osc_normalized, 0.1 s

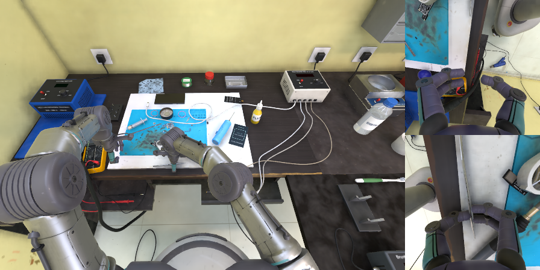R 389 101 6, 3 11 -99, 100 7 3, 0, tips 0 -8 83, 8 4 84, -8 4 83. L 360 258 131, 1 0 -100, -100 -8 -1, 20, tips 0 16 84, 8 -15 85, -8 -15 85. Camera 54 -1 645, 59 -1 -80, -2 -100 0

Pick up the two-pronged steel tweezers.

[-0.001, 0.003, 0.032, 0.000, 0.000, 0.000, 0.99, 0.000, 0.000, 0.000, 0.000, 0.000, 0.000, 0.000, 0.000, 0.000, 0.000, 0.000, 0.000, 0.000, 0.000, 0.000, 0.52, 0.000, 0.000, 0.000, 0.000, 0.000, 0.000, 0.000, 0.000, 0.000]
